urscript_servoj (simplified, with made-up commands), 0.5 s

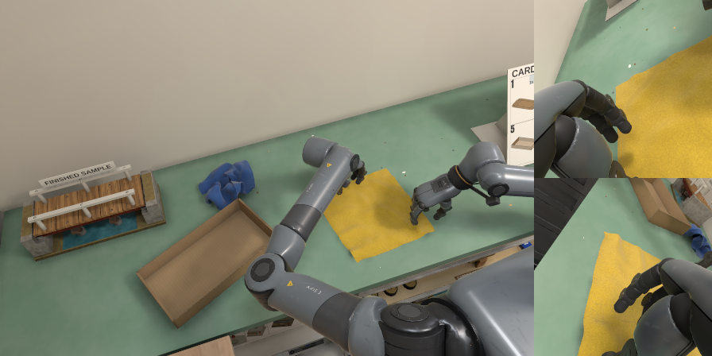R joints 16 68 -33 140 70 -60 -10, 404 -112 51, 0 0 -100, 32 95 0, 27, tips 17 16 123, 26 76 125, 6 44 75, -13 40 67. L joints 54 42 -53 96 79 -61 -20, 590 17 52, 0 1 -100, -28 96 1, 50, tips 17 -12 124, 26 -78 125, 6 -79 124, -16 -80 121. Torso joints 654. Camera -50 464 1027, 60 -19 -77, -38 -92 -7
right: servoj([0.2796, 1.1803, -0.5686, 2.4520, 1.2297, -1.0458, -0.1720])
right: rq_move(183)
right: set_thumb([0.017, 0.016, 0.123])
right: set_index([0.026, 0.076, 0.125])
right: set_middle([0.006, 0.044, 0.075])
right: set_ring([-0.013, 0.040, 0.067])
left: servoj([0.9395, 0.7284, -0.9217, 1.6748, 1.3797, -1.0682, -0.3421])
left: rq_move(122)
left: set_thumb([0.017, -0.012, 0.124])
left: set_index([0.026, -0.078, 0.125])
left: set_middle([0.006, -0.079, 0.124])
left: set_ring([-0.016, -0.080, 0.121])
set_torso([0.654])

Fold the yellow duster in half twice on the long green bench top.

right: servoj([0.2562, 1.1446, -0.5603, 2.4818, 0.9565, -1.0907, 0.2392])
right: rq_move(182)
right: set_thumb([0.017, 0.017, 0.124])
right: set_index([0.026, 0.077, 0.125])
left: servoj([0.8135, 0.8840, -0.8989, 1.9550, 1.0781, -1.0419, 0.1767])
left: rq_move(155)
left: set_thumb([0.017, -0.020, 0.124])
left: set_index([0.026, -0.074, 0.125])
left: set_middle([0.006, -0.075, 0.124])
left: set_ring([-0.015, -0.076, 0.121])
